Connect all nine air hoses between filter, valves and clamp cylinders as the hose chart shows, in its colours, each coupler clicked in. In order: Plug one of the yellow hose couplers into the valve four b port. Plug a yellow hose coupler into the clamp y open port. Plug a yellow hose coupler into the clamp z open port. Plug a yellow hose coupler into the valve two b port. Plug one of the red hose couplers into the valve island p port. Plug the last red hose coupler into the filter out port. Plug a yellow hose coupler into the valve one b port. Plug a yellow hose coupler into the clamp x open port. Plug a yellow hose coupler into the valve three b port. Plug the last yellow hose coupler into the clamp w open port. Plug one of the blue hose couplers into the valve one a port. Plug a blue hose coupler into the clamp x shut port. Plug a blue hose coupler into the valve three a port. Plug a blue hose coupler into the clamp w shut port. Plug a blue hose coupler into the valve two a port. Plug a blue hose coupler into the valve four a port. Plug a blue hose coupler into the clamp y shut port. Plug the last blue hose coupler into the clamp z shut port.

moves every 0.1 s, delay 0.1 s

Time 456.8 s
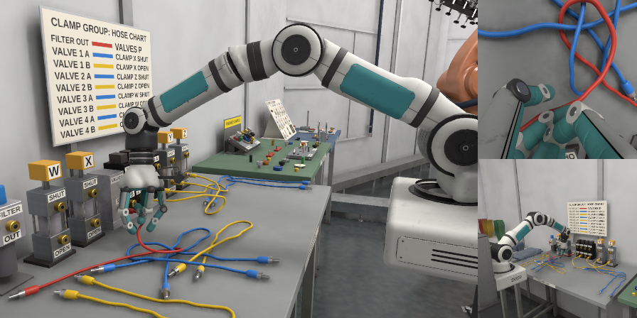C512 R440586454502597474408492462027t500482647i480507593m516522647r488517647l512504624e530485445

hold
hold
hold
hold
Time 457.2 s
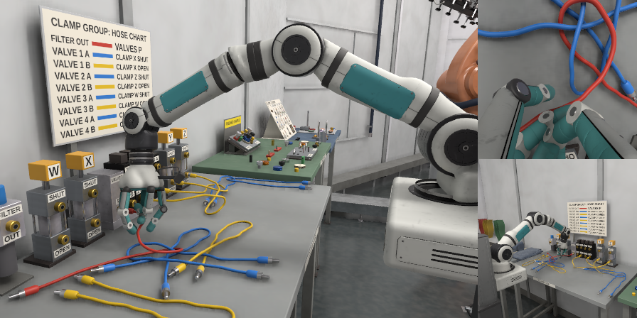C512 R440586454502597474408492462027t500482647i480507593m516522647r488517647l512504624e530485445

hold
hold
hold
hold
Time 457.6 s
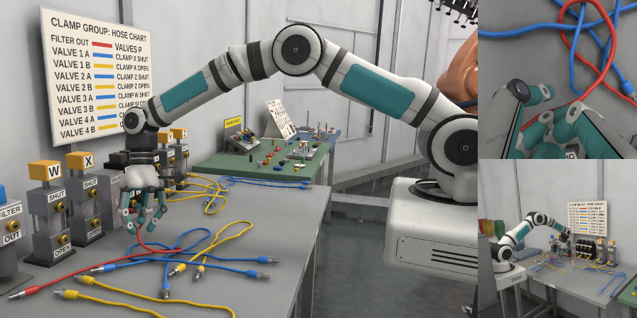C512 R440586454502597474408492462027t500482647i480507593m516522647r488517647l512504624e530485445

hold
hold
hold
hold
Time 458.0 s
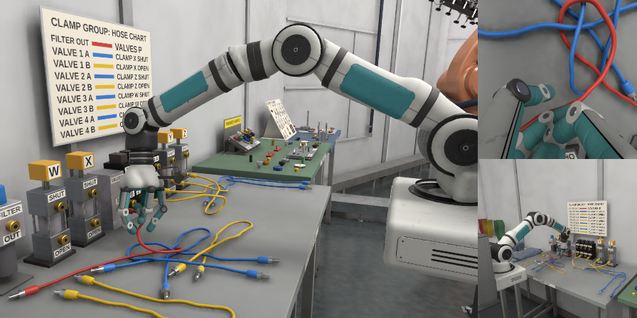C512 R440586454502597474408492462027t500482647i480507593m516522647r488517647l512504624e530485445

hold
hold
hold
hold
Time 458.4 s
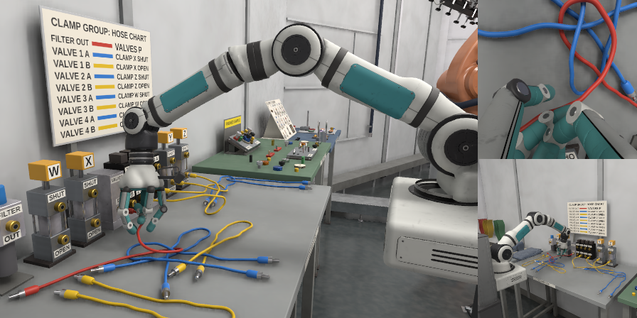C512 R440586454502597474408492462027t500482647i480507593m516522647r488517647l512504624e530485445

hold
hold
hold
hold
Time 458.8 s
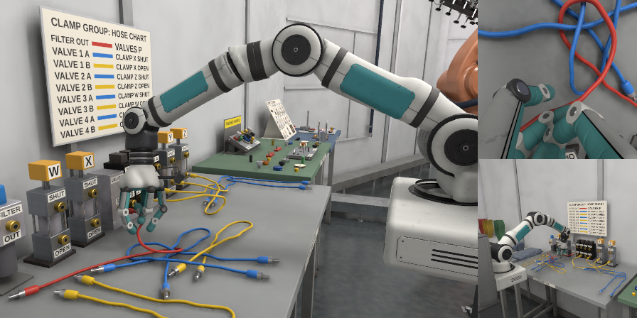C512 R440586454502597474408492462027t500482647i480507593m516522647r488517647l512504624e530485445

hold
hold
hold
hold
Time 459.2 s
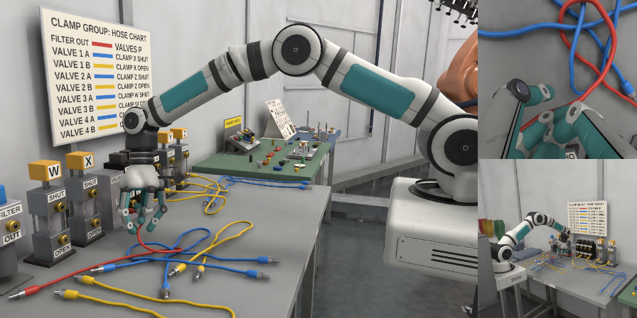C512 R440586454502597474408492462027t500482647i480507593m516522647r488517647l512504624e530485445

hold
hold
hold
hold
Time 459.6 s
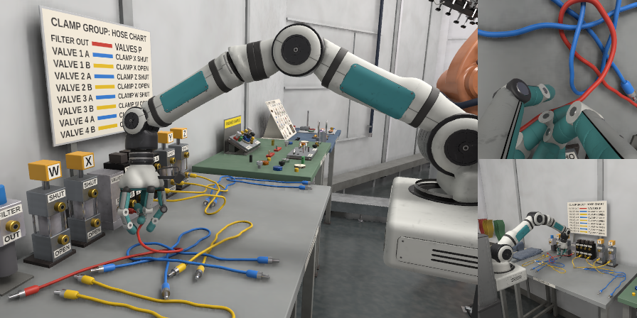C512 R440586454502597474408492462027t500482647i480507593m516522647r488517647l512504624e530485445

hold
hold
hold
hold
